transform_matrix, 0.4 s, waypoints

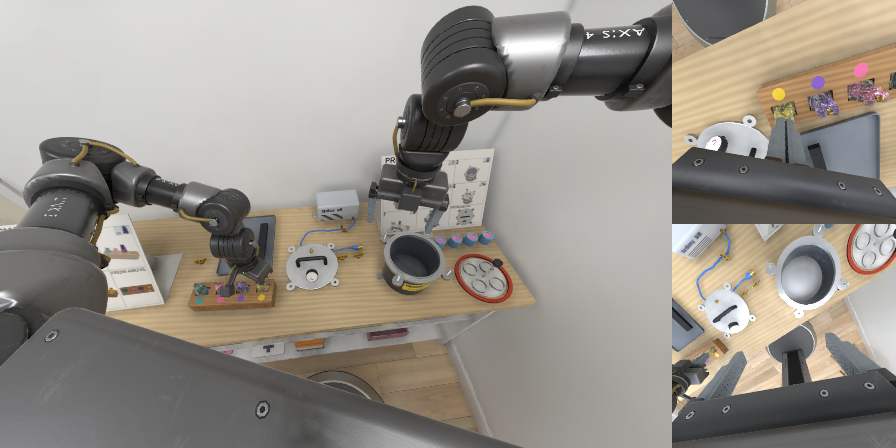R 456 -34 1134, 0 0 -100, 0 -100 0, 110. L 358 315 874, 5 1 -100, 21 98 2, 1. Base. Camera 125 19 1492, 62 16 -77, 25 -97 0
right matrix: 1.000 0.000 0.000 0.456 0.000 -1.000 0.000 -0.034 0.000 0.000 -1.000 1.134; gripper: 0.110
left matrix: -0.976 0.212 0.048 0.358 0.213 0.977 0.013 0.315 -0.044 0.023 -0.999 0.874; gripper: 0.001
base: 0.000 0.000 0.000

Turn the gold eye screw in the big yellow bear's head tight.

right matrix: 1.000 0.000 0.002 0.456 0.000 -1.000 0.000 -0.034 0.002 0.000 -1.000 1.134
left matrix: -0.976 0.212 0.048 0.359 0.213 0.977 0.013 0.315 -0.044 0.023 -0.999 0.874; gripper: 0.017
